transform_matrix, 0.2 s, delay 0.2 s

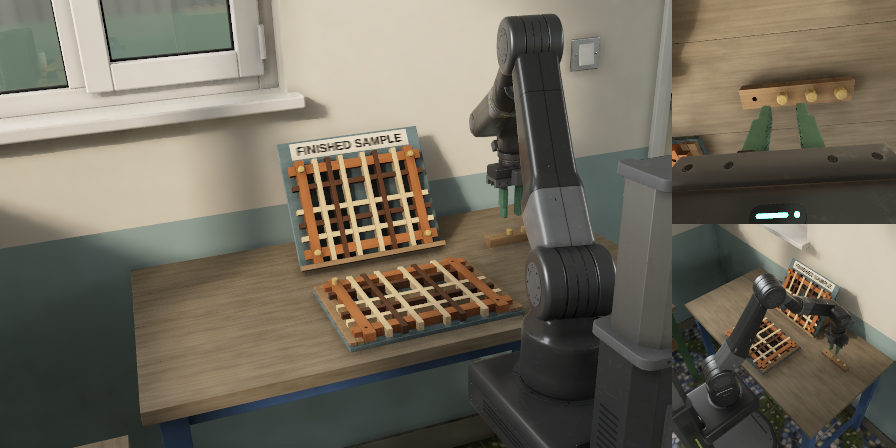R 586 -203 880, 0 0 -100, 0 -100 0, 27. Base. Camera -788 621 1481, 90 -25 -36, -29 -95 -6
matrix: 1.000 0.000 -0.004 0.586 0.000 -1.000 -0.002 -0.203 -0.004 0.002 -1.000 0.880; gripper: 0.027
base: 0.000 0.000 0.000

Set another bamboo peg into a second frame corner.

matrix: 1.000 0.000 -0.004 0.586 0.000 -1.000 -0.004 -0.201 -0.004 0.004 -1.000 0.880
